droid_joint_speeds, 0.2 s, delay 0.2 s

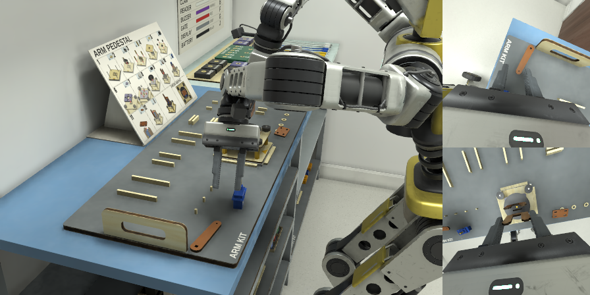R joints 131 8 -116 100 -65 65 79, 416 16 184, 24 0 -97, 4 -100 1, 55. L joints 117 53 -126 118 -94 104 -20, 365 345 108, -11 56 -82, 98 18 0, 33. Torso joints 360. Base. Camera 97 1110 588, 31 -84 -44, -94 -35 1

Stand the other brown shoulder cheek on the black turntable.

[-0.04, -0.01, -0.03, 0.01, -0.05, -0.04, 0.03, 0.62, 0.00, 0.00, 0.00, 0.00, 0.00, 0.00, 0.00, 0.70, 0.000, 0.000, 0.000, 0.00]
